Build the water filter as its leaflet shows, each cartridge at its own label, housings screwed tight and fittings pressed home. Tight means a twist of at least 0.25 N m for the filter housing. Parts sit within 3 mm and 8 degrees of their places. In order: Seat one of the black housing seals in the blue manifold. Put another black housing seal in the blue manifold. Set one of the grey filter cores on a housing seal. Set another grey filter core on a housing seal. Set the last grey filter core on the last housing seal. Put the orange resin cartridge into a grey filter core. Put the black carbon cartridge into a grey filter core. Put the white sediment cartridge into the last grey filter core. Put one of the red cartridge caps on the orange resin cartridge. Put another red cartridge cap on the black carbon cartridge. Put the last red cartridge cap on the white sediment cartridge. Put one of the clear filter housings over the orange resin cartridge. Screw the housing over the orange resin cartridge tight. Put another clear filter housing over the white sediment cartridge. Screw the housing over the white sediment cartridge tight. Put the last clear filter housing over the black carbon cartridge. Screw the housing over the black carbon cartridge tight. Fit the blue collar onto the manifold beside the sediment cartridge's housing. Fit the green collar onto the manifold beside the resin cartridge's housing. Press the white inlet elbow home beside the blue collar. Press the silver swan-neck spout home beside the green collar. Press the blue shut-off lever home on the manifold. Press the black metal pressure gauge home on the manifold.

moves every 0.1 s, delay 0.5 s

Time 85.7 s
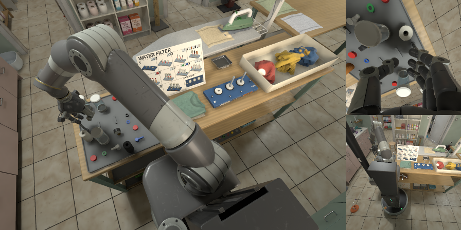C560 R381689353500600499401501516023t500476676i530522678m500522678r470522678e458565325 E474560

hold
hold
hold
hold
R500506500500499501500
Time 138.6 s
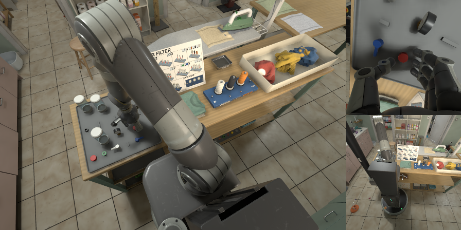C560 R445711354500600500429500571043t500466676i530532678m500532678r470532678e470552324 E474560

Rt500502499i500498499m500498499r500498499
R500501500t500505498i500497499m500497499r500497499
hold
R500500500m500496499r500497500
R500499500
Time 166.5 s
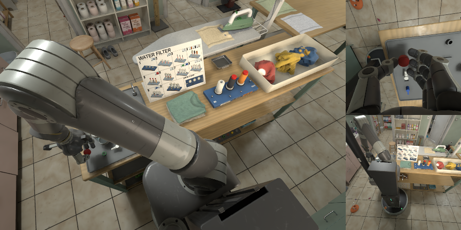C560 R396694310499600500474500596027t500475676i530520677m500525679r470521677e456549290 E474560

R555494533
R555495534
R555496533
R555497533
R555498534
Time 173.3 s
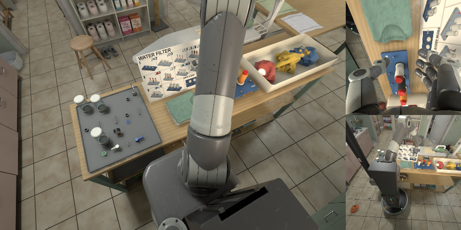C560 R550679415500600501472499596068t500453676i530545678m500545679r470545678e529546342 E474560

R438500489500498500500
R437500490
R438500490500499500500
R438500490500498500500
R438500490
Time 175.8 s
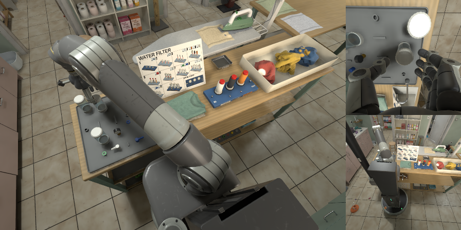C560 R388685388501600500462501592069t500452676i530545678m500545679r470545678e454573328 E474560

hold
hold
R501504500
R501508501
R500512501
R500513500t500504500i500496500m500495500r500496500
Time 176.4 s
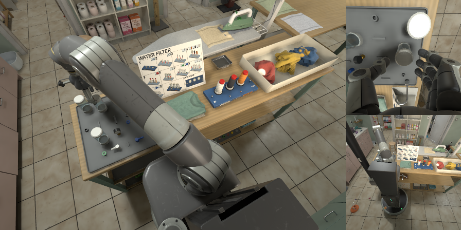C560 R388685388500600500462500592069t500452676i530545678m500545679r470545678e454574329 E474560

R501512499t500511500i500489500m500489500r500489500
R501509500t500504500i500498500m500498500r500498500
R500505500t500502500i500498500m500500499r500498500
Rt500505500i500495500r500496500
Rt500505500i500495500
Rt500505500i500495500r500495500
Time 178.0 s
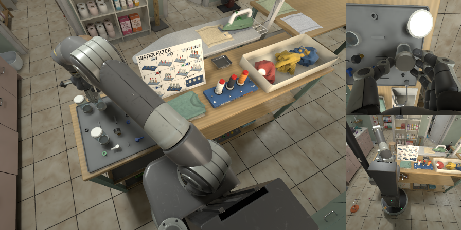C560 R390685389500600500460500592053t500465675i530530677m500542678r470531677e456572329 E474560

R559481513499489499500t500501499i500502500m500493499r500502500
R561485513499489499500t500501500m500494499
R561487513500489499500r500502500
R561490513500489499500t500503499m500494499r500501500
R561492513499488499500t500505499m500494499r500499500
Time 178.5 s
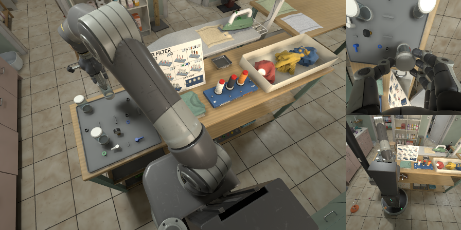C560 R412662394500600501448499585054t500464676i530530678m500542679r470530677e472552326 E474560

R562494514499488499500i500499500
R562496514500489499500t500505499m500493499
R562497513500489499500
R561498513500489500500
R561499514500489500500
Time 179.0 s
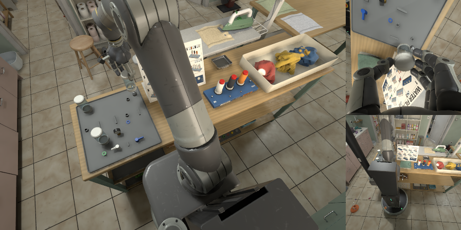C560 R445654401500600501431499572055t500462676i530532678m500541678r470532678e491540325 E474560

R562499514500489499500t500504499i500501500m500494499
R562500514500489499500
R562500513500489499500r500501500
R562500513500489499500
R561500513500489499500
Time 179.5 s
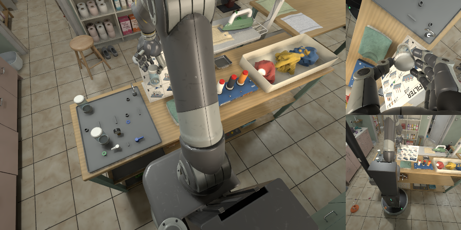C560 R479652408500600501416499554054t500463676i530531678m500541678r470531678e506536325 E474560

R561501513500489500500
R562501514500488500500m500493499
R562501514500488499500r500499500
R562500514500489499500
R561500513500489500500i500499500
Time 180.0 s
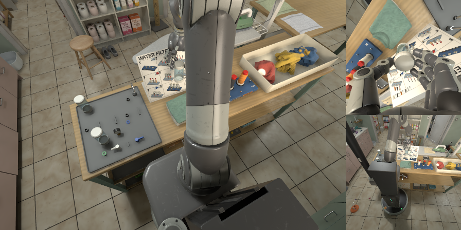C560 R514652416500600500406500535054t500463676i530532678m500541678r470532678e519536329 E474560

R562500513500489500500
R562500513501489499500
R561501513501488499500
R561501513500488500500m500494499
R562500514500489500500i500501500
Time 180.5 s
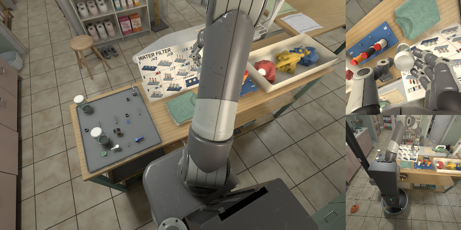C560 R548652423500600500401500513054t500463676i530532678m500541678r470532678e532541335 E474560

R562501514501489499500r500501500
R560502513501489499500
R555503511501490499500
R548505511501491499500
R533507508500494499500
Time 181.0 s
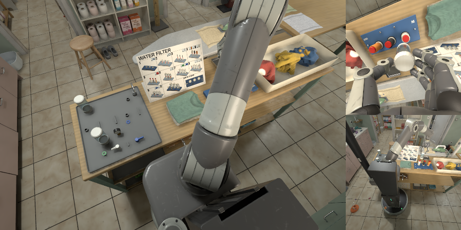C560 R582653431500600500400500490054t500463676i530531678m500541678r470531678e549552344 E474560

R517508504500497499500i500499500m500493499r500499500
R506505502
R502501501501499500500
hold
R500500500
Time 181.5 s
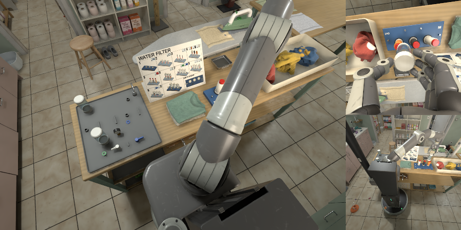C560 R613654438500600500404500471054t500463676i530532678m500541678r470532678e566573352 E474560

hold
Ri500501500m500494499r500501500
hold
hold
R500502500500500501500
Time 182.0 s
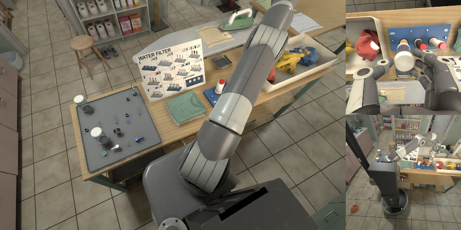C560 R619657439500600500406500467054t500463676i530531678m500541678r470531678e569580353 E474560

R500505500499500502500
R500508500m500493499r500499500
R500510500i500499500
R500514499
R500520499
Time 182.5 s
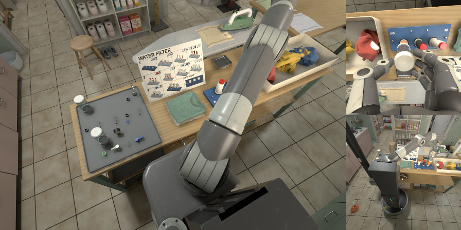C560 R618657439500600500405500467054t500463676i530532678m500541678r470532678e569580353 E474560

R500527500
R500531500
R500531500i500501500m500494499
R500528500r500501500
R500522500
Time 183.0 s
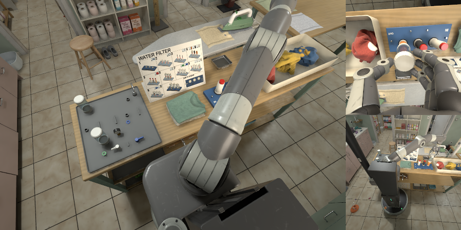C560 R619662439498600499406498467054t500463676i530531678m500541678r470531678e570583354 E474560

R500514500
R499509500
R499507500
Ri500499500m500493499r500499500
hold
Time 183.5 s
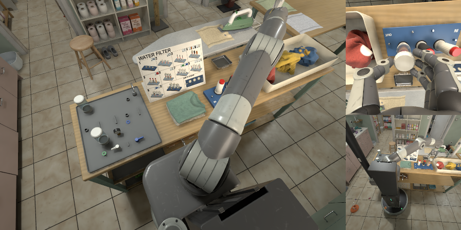C560 R619679439498600499405498467054t500463676i530531678m500541678r470531678e571589356 E474560

Rt500505499
hold
R499502499500502500500
R499501499500514499500t500504500
R499500498500529499500
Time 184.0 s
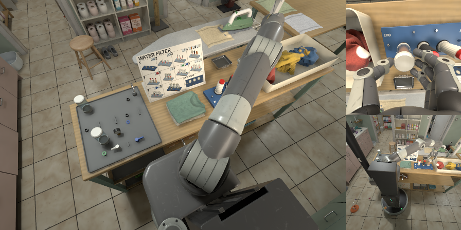C560 R619683439499600500405499467054t500463676i530531678m500540678r470531678e572591356 E474560

R499501498500541499500
R499501498500548499500m500494499
R499500499500550500500i500501500r500501500
R499501499500551500500t500504499m500495499
R499501499500551500500
R499500499500551500500e490502507
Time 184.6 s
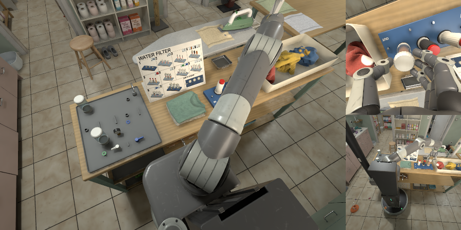C560 R618683439499600500401500489054t500463676i530531678m500540678r470531678e571589356 E474560

R499501499500551501500
R499500500500551500500t500504499
R499500500500551500500t500505499i500499500m500494500r500499500
R499501500500551500500
R499500500500551500500
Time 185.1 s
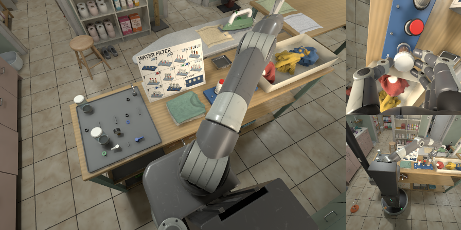C560 R618683438500600500434500575054t500463676i530532678m500540678r470532678e567587358 E474560

R499500500500551500500m500493499
R499501500500551500500t500504499m500494499
R499501501500551500500i500501500r500501500
R500501501500551500500
R500500500500551500500
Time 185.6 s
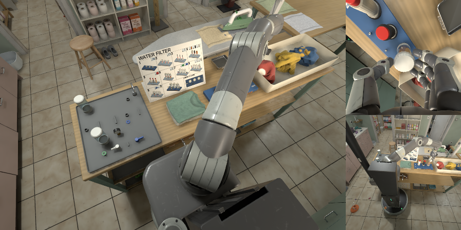C560 R618683438500600500536500593054t500463676i530531678m500540678r470531678e562588361 E474560

R500500500500551500500
R500501500500551500500i500499500r500499500
R501500501500551500500t500505499m500493499
R501500501500551500500
R501501500500550500500m500494499
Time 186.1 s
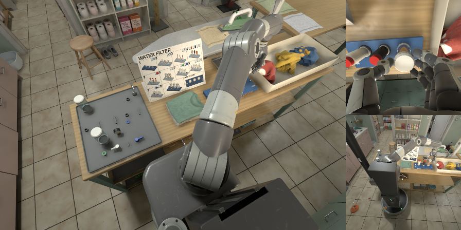C560 R617683438500600500595500532054t500463676i530532678m500540678r470532678e558591363 E474560

R501500500501551500500
R501500500501551500500
R501501499500551500500t500504499r500501500
R501501499500551500500i500501500
R501500499500551500500
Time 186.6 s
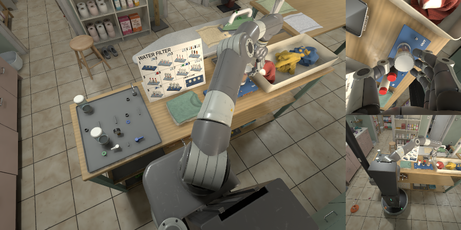C560 R618684439500600500579500438053t500463676i530531678m500540678r470531678e555594365 E474560

R501500499500551500500t500506499i500500499r500499500e494512505
R501501499500551500500t500507499i500499500
R500501499500546500500t500508499
R500500499500535500500m500494499
R500500499500527500500t500507499
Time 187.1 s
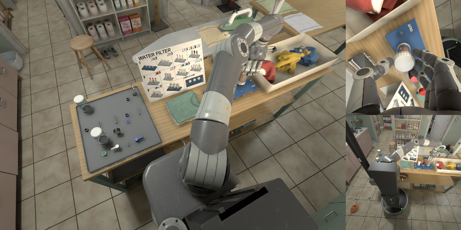C560 R618684439500600500492500400054t500462676i530531678m500539678r470531678e552598367 E474560

R500501499500525500500t500506499
R500501498500524500500t500504499m500495499e498509503
R500501498500518501500t500502500m500498500e496518504
R500501498500511500500t500499500i500501500m500501500r500501500e494523505
R500501499500508500500t500498500i500502500m500502500r500502500e494524503
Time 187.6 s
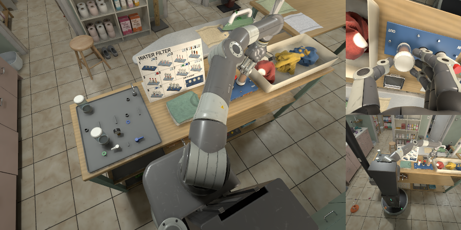C560 R618684439500600500416500446053t500463676i530531678m500539678r470531677e549603369 E474560

R500500499500507500500t500497500i500504500m500503500r500504500e499525503
R500500500500507500500t500496500i500505500m500504500r500505500
R500501500500507500500t500494500i500510500m500506500r500510500
R500499500500507500500m500504500e507535497
R499501500500505501500m500501500e509533495
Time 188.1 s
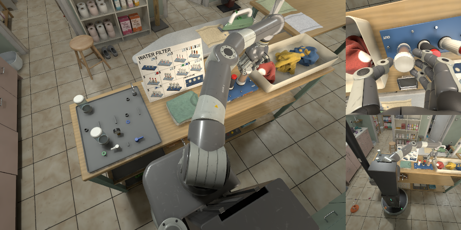C560 R619683438500600500403500477055t500462676i530531678m500540678r470531677e547609370 E474560

R498503501i500503500m500497500
hold
hold
Rr500501501
R500500500500492500500
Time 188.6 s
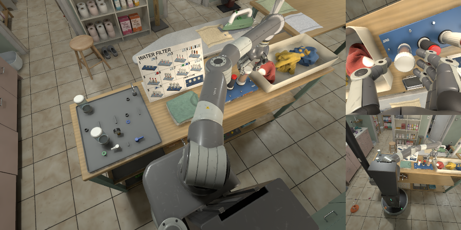C560 R619683438501600500400501492066t500457676i530540678m500546678r470540678e548623370 E474560

R500500500500478500500
R499500500500466500500
R499500500500457500500e498497501
R500499501500453500500
R500499501500452500500
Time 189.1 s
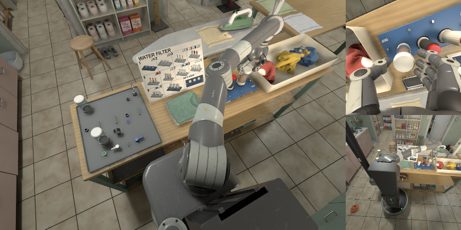C560 R618684438500600500400500492065t500455676i530542678m500543678r470543678e549627369 E474560

R500499500500452500500e498497500
R499500500500453500500
R499500500500453500500
R499499500501452500500
R499500500500452500500e496496500
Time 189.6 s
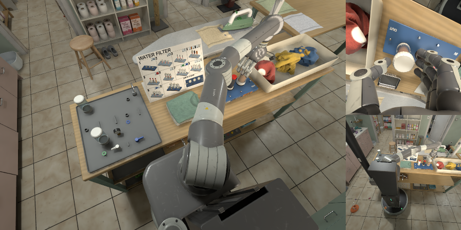C560 R618684439500600500433500426065t500455676i530542678m500543678r470543678e548625370 E474560

R498500500500452500500
R499500500500452500500e496496500
R499499499500453500500
R499500499500453500500
R500500499500452500500e498494500
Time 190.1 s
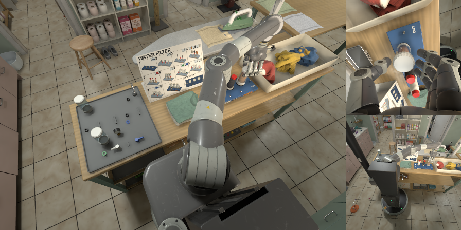C560 R618684439500600500509500400065t500455676i530542678m500543678r470543678e547622370 E474560

R500499499500452500500
R500500498500451500500
R500500499500451500500e497494499
R500499499500451499500
R500500499500450500500
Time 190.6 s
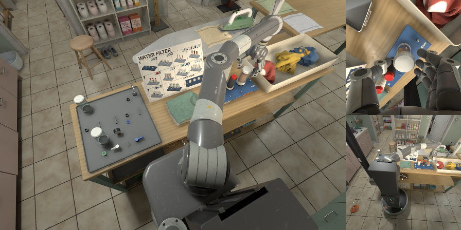C560 R617684439500600500589500455065t500455676i530542678m500543678r470543678e546619371 E474560

R500499500500450500500e501493499
R501499499499450500500
R500500499499450500500
R501499500500450500500e501492498
R501500499500450500500
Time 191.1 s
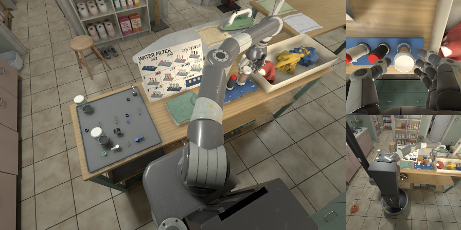C560 R618685438500600500593500538065t500455676i530542678m500543678r470543678e545615371 E474560

R501499500500451500500
R501499501500451500500e503493498
R500500500500450500500
R500500500500450500500
R501500500500450500500e504495498
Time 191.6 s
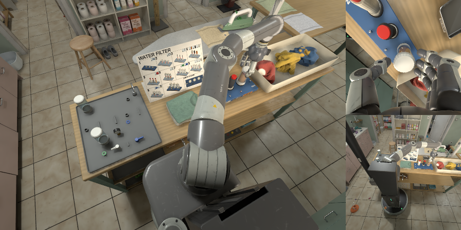C560 R618684438500600500512500599065t500455676i530542678m500543678r470543678e546610371 E474560

R501499500500449499500
R500500501500452500500
R500499501500467500500
R501499500500481500500
R500500500500487500500
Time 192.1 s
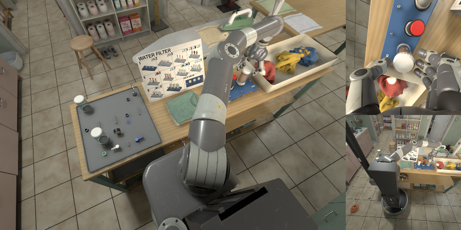C560 R618685438499600500432500573065t500455676i530542678m500543678r470543678e548606369 E474560

R499500500500488500500
R500500500500488500500
R500500499500488500500e504491497
R500500499500488500500e512483494
R500499500500488500500e516480490
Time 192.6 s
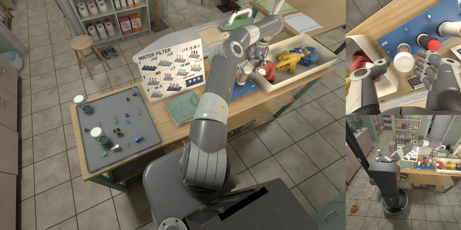C560 R618684438500600500400500506065t500455676i530542678m500543678r470543678e550602369 E474560

R500499501500488500500t500504500i500496501m500496500r500495500e520482488
R499499501500488500500t500505500m500495500e521484488
R500499501500487500500t500505500i500495500m500495500r500494500e521487486
R499500500500487500500t500505500i500495500m500495500r500494500e522490487
R500500500500488500500t500501500i500499500m500499500r500499500e523493486
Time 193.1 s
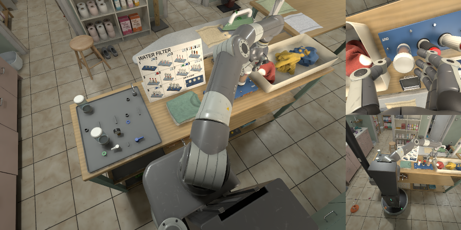C560 R619685438500600500402500483065t500455676i530542678m500543678r470543678e553598367 E474560

R500499501500490500500t500505499i500498500m500498500r500498499e520496487
R500499501t500510498i500496499m500495499r500496499
Rt500514496i500494498m500492498r500494498
Rt500512497m500491498
Rt500512497i500495499m500488498r500495499
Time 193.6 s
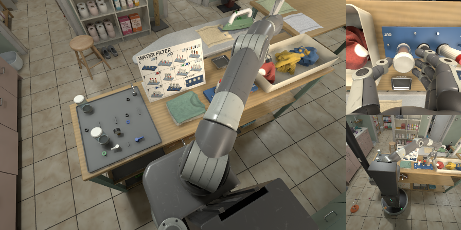C560 R618685438500600500409500459056t500460676i530537678m500539678r470536679e564590360 E474560

R499499499500507500500t500509498i500497500m500489498r500497500
R499499499500521500500i500499501m500489499r500499501
R499499499500534500500t500507499m500491499
R499499498500543500500t500506499i500502500m500492499r500501500
R498500499500548500500t500505499i500502500r500502500
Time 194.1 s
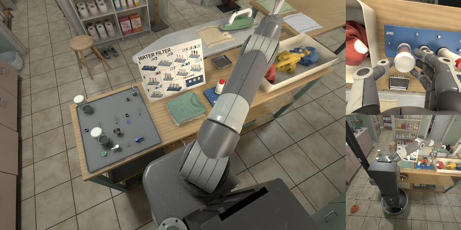C560 R619684439500600500412500453053t500464675i530532677m500540678r470531677e569590357 E474560

R499500499500550500500t500504499m500493499
R499500499500550500500t500503499
R499500499500551500500t500504499m500492499
R499500499500552499500t500505499
R499500499500552499500t500507499m500492499
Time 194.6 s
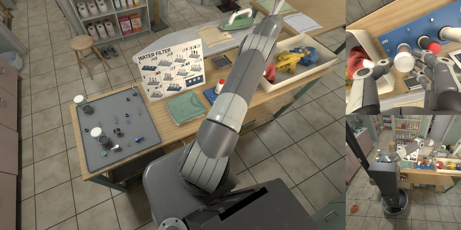C560 R619684438500600500400500508054t500463675i530530677m500540678r470530677e568590358 E474560

R499500500500552500500
R499500500500552500500i500499500m500491499r500499500
R499500500500552500500
R499500500500553500500
R499500500500552500500t500505499m500493499e490505506
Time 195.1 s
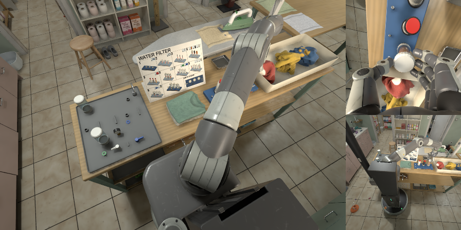C560 R618685438500600500452500588054t500463675i530532677m500540678r470531677e564589360 E474560

R500500500500552500500i500501500r500501500
R500500500500552500500
R500500500500552500500t500504500
R500500500500552500500
R500500500500553500500t500504499m500492498
